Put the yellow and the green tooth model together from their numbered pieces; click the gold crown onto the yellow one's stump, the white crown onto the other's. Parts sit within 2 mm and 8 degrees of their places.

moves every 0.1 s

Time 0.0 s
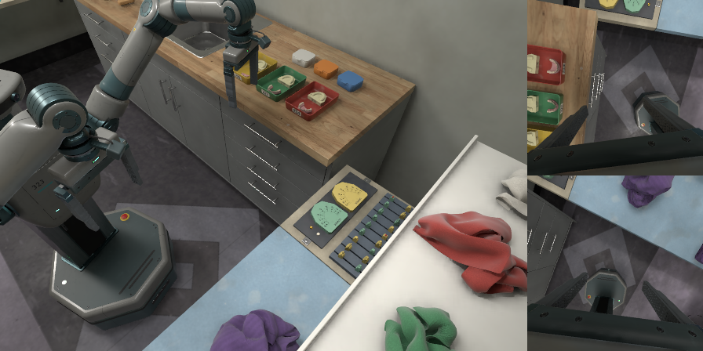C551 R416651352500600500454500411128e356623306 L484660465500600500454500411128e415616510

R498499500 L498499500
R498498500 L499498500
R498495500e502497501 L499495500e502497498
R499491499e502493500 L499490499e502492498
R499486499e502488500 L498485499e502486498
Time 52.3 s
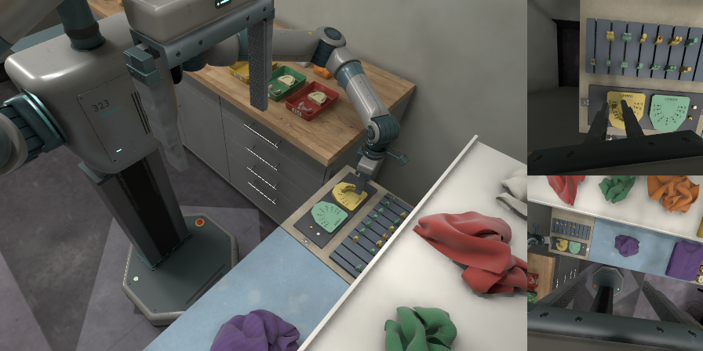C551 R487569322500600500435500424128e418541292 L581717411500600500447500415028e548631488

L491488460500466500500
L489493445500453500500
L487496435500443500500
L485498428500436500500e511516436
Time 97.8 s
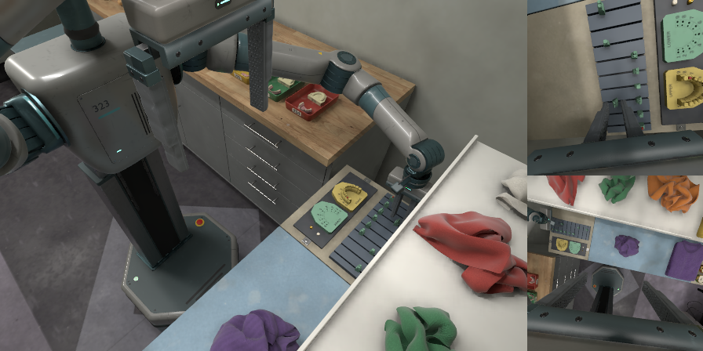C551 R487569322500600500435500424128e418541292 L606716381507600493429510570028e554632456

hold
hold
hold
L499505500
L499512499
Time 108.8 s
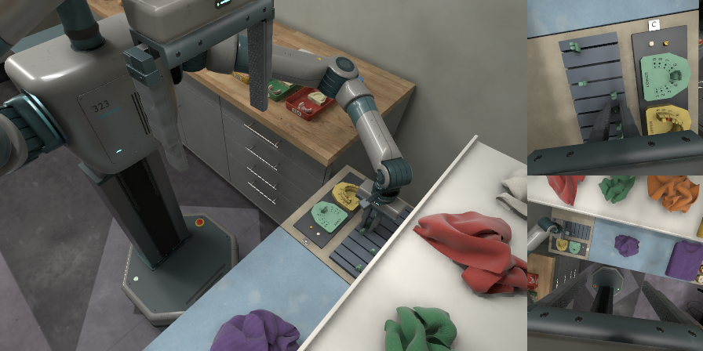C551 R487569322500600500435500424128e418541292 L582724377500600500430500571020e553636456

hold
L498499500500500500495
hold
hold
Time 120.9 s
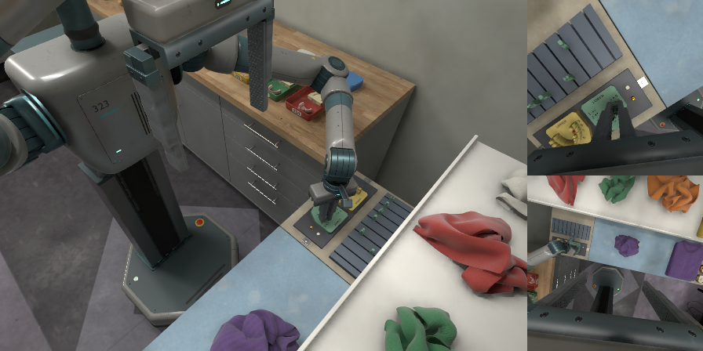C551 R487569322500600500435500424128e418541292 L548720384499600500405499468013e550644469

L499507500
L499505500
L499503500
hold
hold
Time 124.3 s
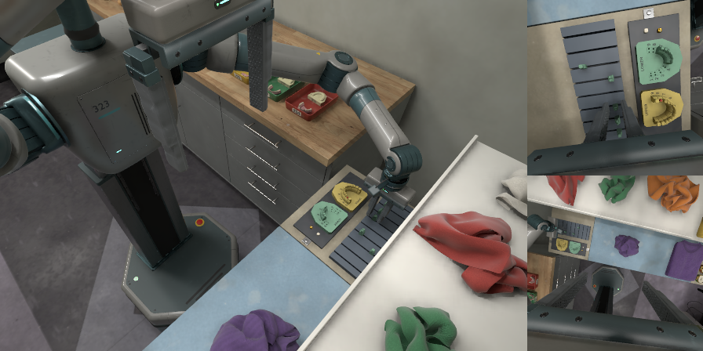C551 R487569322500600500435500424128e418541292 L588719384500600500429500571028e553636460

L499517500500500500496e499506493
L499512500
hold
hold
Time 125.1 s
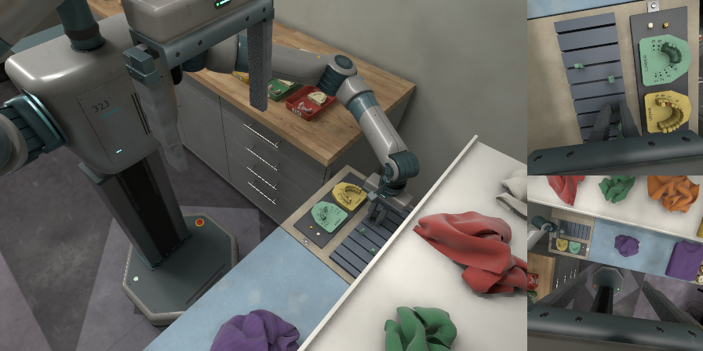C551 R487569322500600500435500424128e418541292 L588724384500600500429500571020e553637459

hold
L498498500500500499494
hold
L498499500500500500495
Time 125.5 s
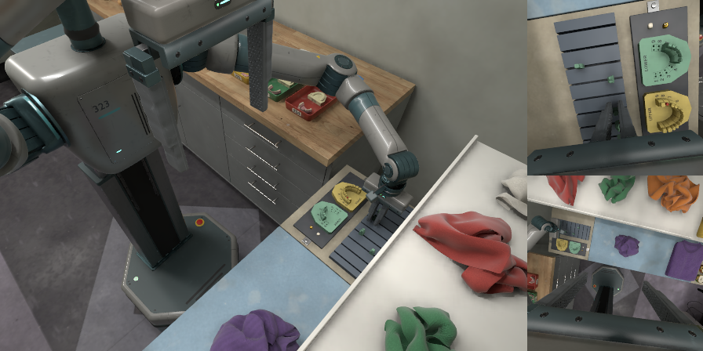C551 R487569322500600500435500424128e418541292 L588724384500600500429500571014e553637459

L499499501500500500500
L499499500500500500496
L499499500500500500504
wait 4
L499493500
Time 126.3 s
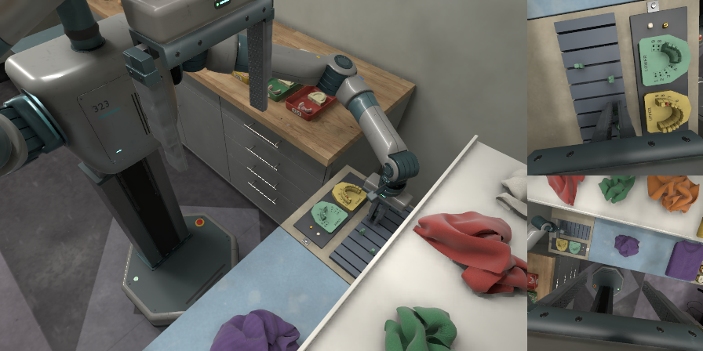C551 R487569322500600500435500424128e418541292 L588724384500600500429500571013e553637459

L498486500
L497476500500498500500
L493469500500495500500
L484469499500484500500
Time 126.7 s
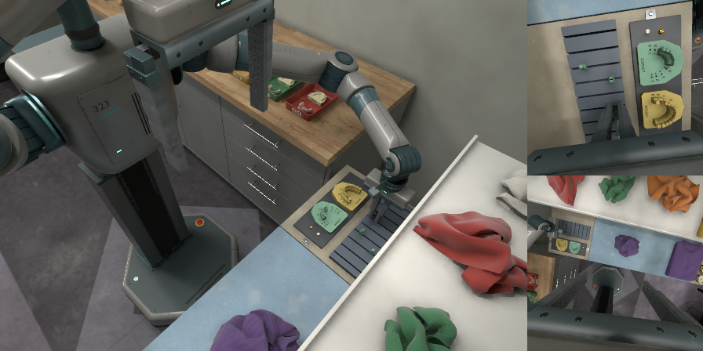C551 R487569322500600500435500424128e418541292 L587717384500600500427500569013e553635461

L473473498500473500500
L460482496500459500500e496511509
L451489495500450500500e494519508
L445495494500443501500
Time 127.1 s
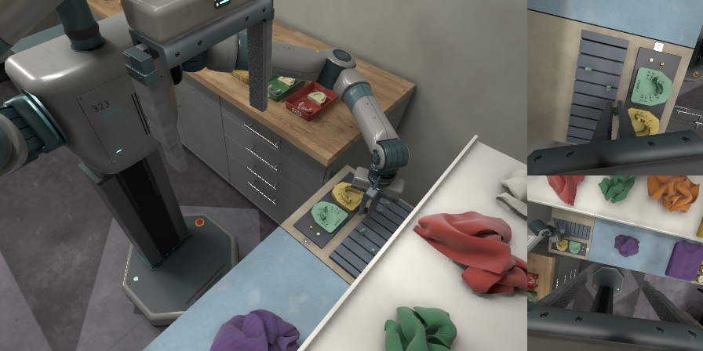C551 R487569322500600500435500424128e418541292 L576712383500600500406501534013e553636464

L443497494500441501500
L443498494500441501500
L444499495500442501500
L451501495500449501500
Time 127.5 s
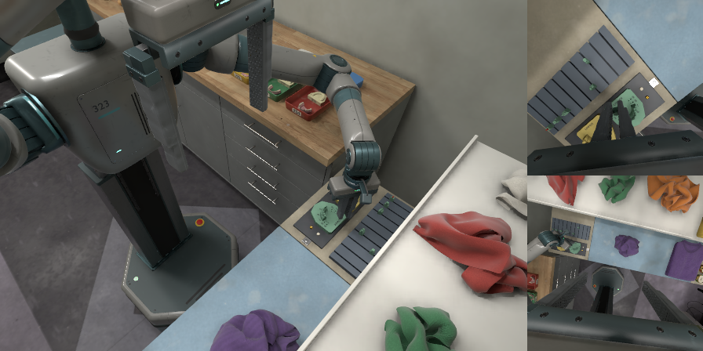C551 R487569322500600500435500424128e418541292 L559712381500600500404500473013e551641466

L460505496500459501500
L474510497501472501500
L485515499
L493516500
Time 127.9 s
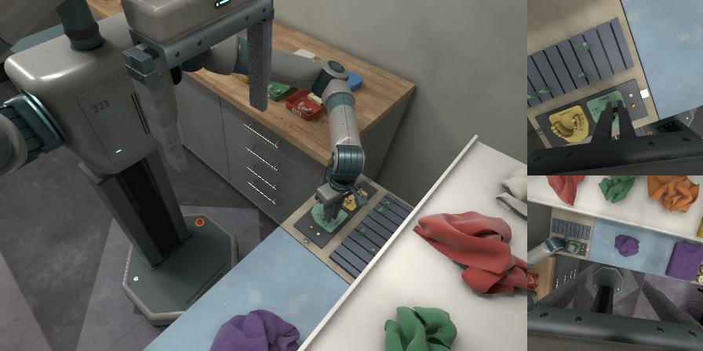C551 R487569322500600500435500424128e418541292 L551714380500600500416500447013e549645465

L497515500500498500500
L499510500
hold
hold
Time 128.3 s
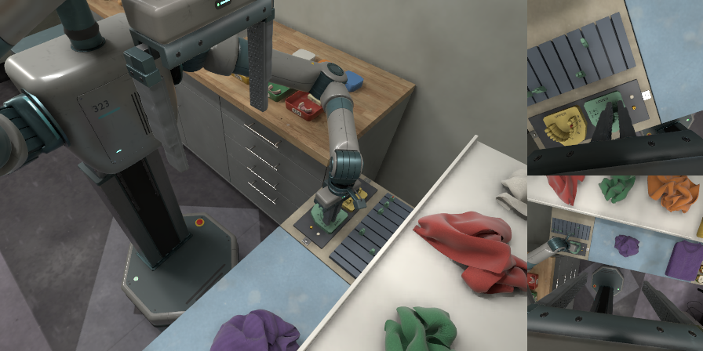C551 R487569322500600500435500424128e418541292 L551718381500600500416500445013e549647465

L498500500
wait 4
L498499501
L497500502
hold
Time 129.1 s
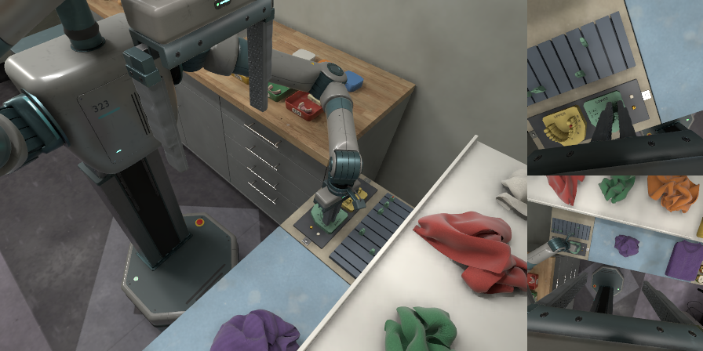C551 R487569322500600500435500424128e418541292 L551719381500600500416500445013e549648466

L498502501
L498504500
L499505500
L498506499
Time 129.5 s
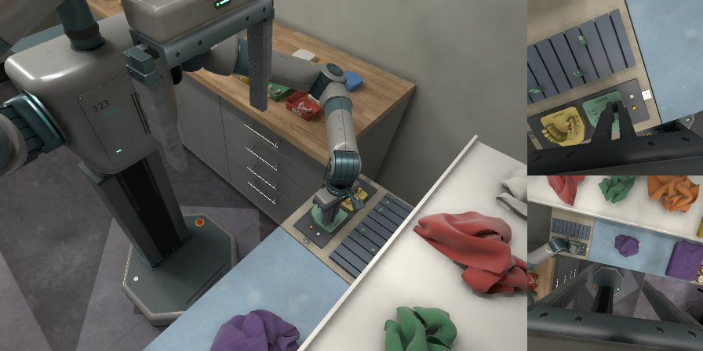C551 R487569322500600500435500424128e418541292 L550720381500600500416500445013e548648466

L499506500
L498507500
L499505500
hold
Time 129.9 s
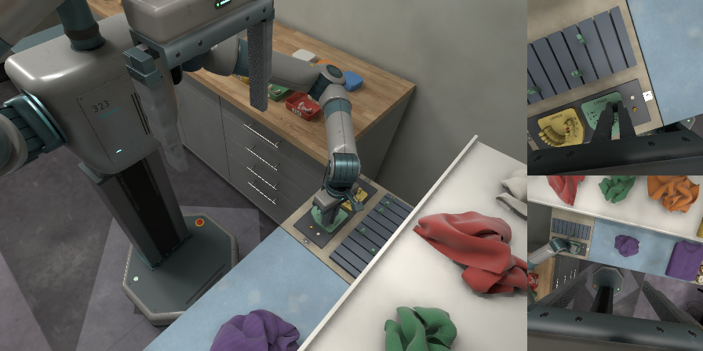C551 R487569322500600500435500424128e418541292 L550722381500600500416500445013e548649466

hold
hold
L499500500500500500515
hold
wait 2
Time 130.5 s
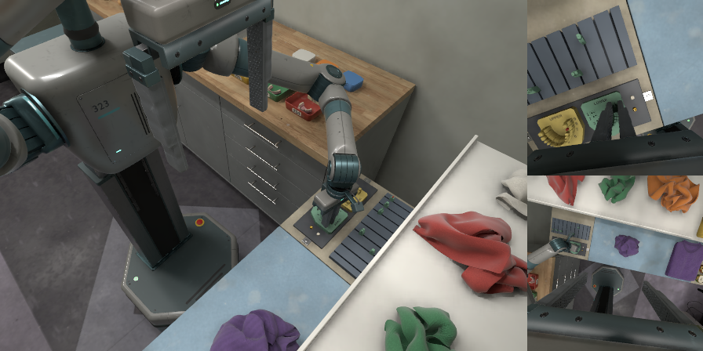C551 R487569322500600500435500424128e418541292 L550722381499600500416500445013e548649466

hold
hold
L498500500
L498495500
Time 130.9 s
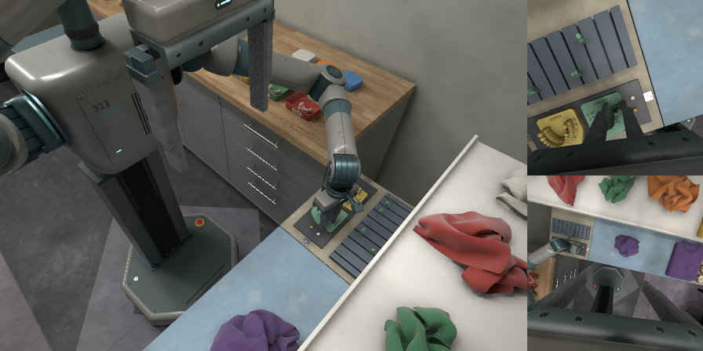C551 R487569322500600500435500424128e418541292 L551723381499600500416500445028e548649466

L498490500
L500482501500501499500
L503476501500503499500
L513476505500511500500
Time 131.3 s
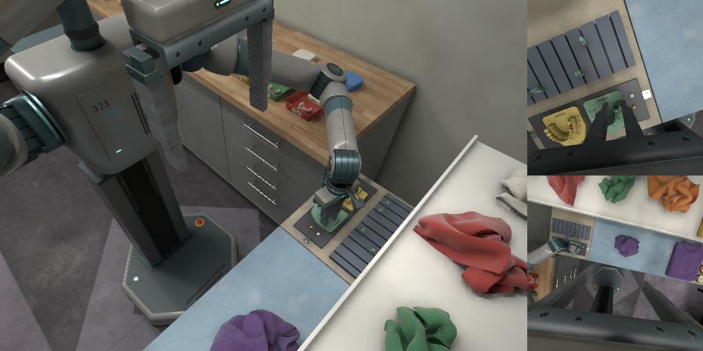C551 R487569322500600500435500424128e418541292 L551718381500600500416500446028e548648466

L527481509500522500500e506481505
L542488515500534500500e507476508
L555494519500544500500e507475509
L563497521500551500500e506477507
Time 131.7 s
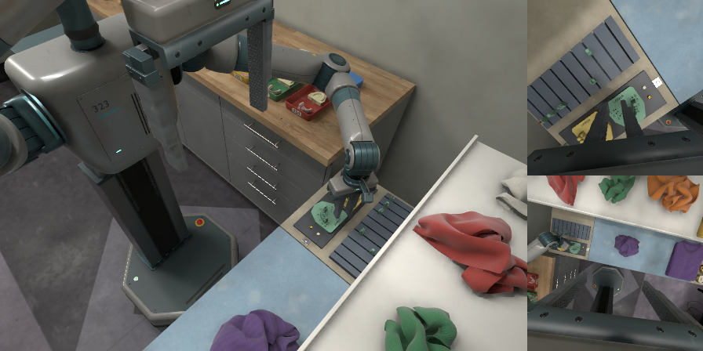C551 R487569322500600500435500424128e418541292 L564715385500600500402500478028e550641469

L567498523500554500500
L569498523500555499500
L568498523499555499500
L567498523499554499500
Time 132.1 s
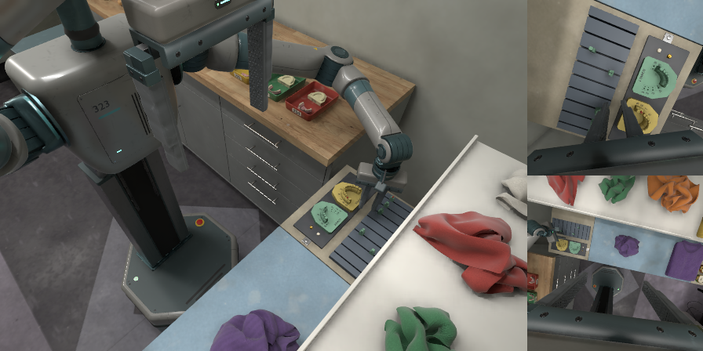C551 R487569322500600500435500424128e418541292 L582714391499600500404499528028e552636470

L559500520500547499500
L547502516500538499500
L530505511500526499500
L516506506
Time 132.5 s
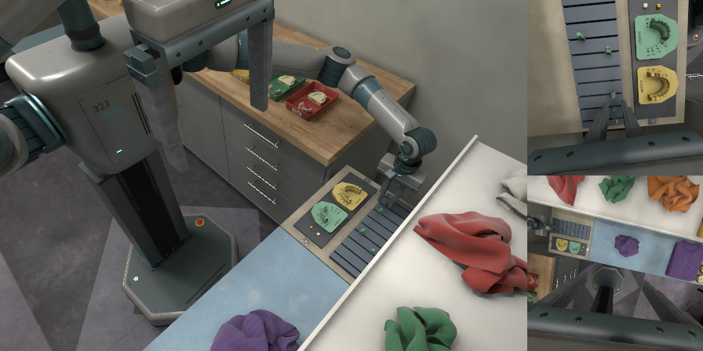C551 R487569322500600500435500424128e418541292 L599715396499600500425499567028e553635467

L507505503
hold
hold
hold
hold
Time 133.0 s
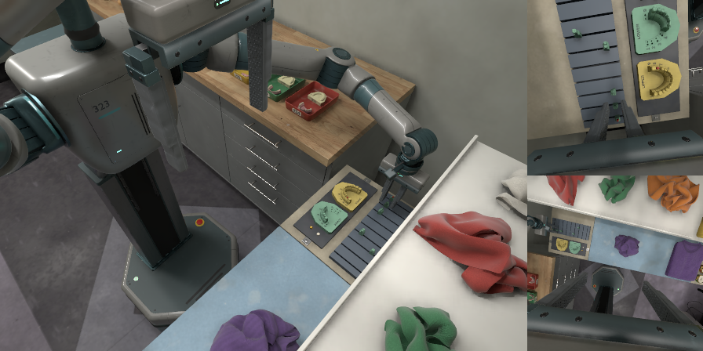C551 R487569322500600500435500424128e417541292 L601717397499600500429500571028e552635466

hold
hold
L498498499
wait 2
L498505499
L498512499
L497517500
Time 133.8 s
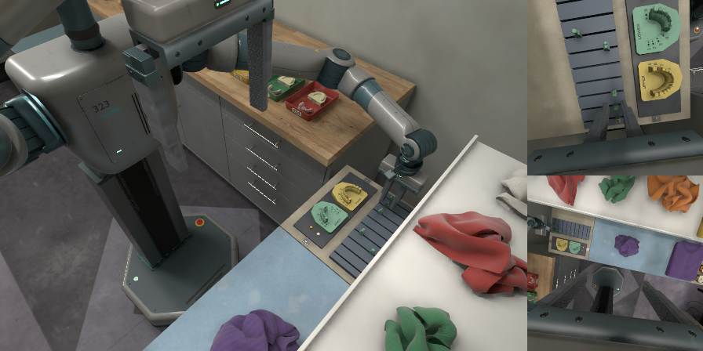C551 R487569322500600500435500424128e418541292 L601717396500600500429500571028e552636466

L498518500500500499496
L498513500
L499508499
L498503500500500500500
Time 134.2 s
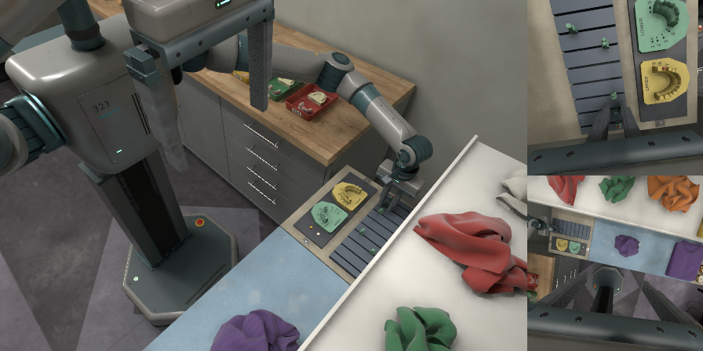C551 R487569322500600500435500424128e418541292 L600723396500600500429500571024e552638465

hold
hold
L499499500500500500496
hold
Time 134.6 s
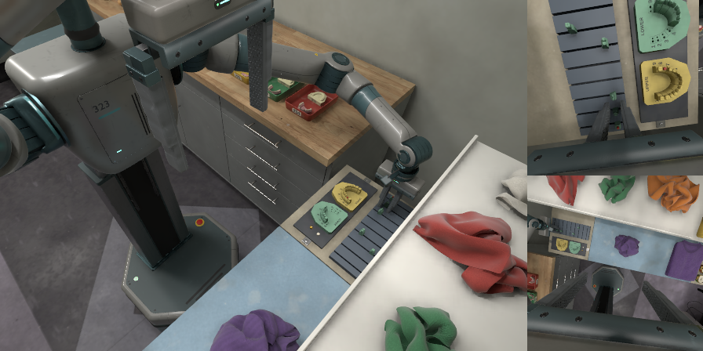C551 R487569322500600500435500424128e418541292 L600724396500600500429500571024e552639465

L499499500500500500494
hold
L498498500500500500495
hold
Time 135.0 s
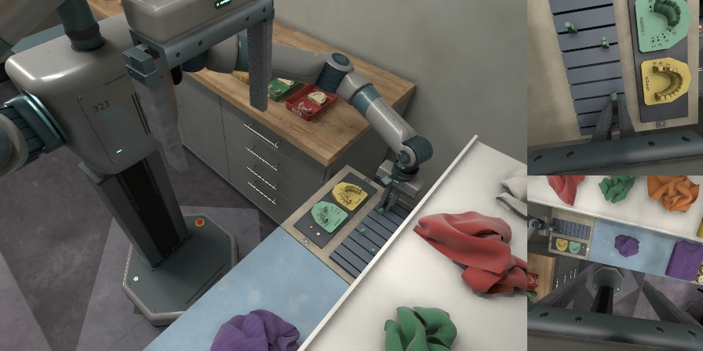C551 R487569322500600500435500424128e418541292 L600724396500600500429500571013e552639465

hold
hold
L499493500500500499496
L499486500
L498476499500499500500
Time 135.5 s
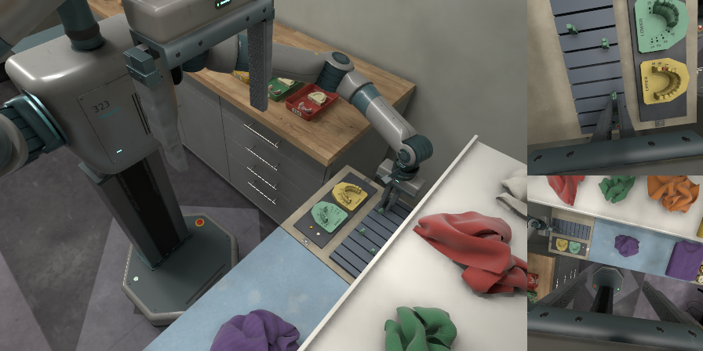C551 R487569322500600500435500424128e418541292 L600723396500600500429500571013e552638465

L494469498500496500500e504486501
L485469494500487500500
L473473490500477500500
L459482486500464500500
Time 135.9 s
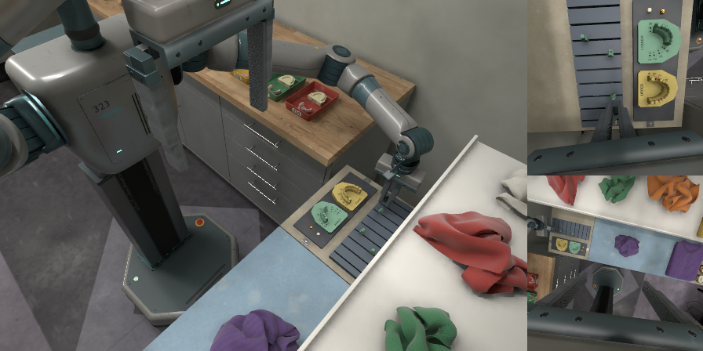C551 R487569322500600500435500424128e417541292 L596713395501600500420501560013e553634468

L449489481500453501500
L442495479500446501500
L439498477500443501500
L437499477500442501500
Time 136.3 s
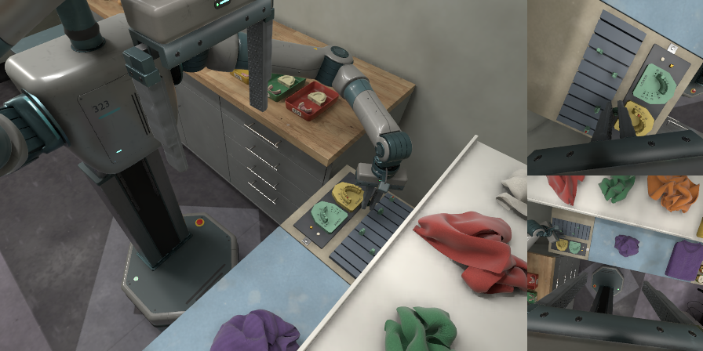C551 R487569322500600500435500424128e418541292 L579712389501600500400501509013e552636469

L437499476500442501500
L439499477500443501500
L442498478500446501500
L450501481500453501500
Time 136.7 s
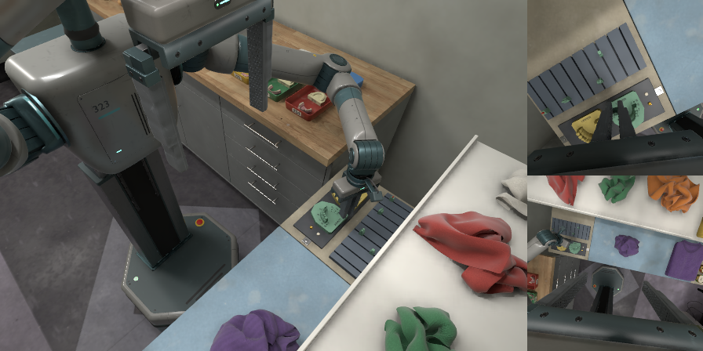C551 R487569322500600500435500424128e418541292 L563712383501600500409500458013e551641467

L460504485500463501500
L473509490500475500500
L484514495500486500500
L492515498
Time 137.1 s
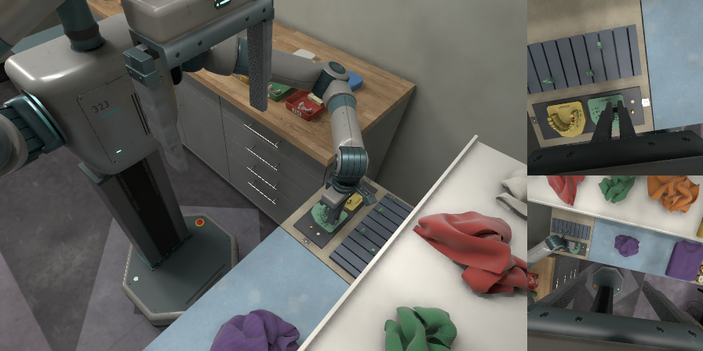C551 R487569322500600500435500424128e418541292 L553714379500600500428500431013e550645464

L496515500
L498511500500499500500
L499506500
hold
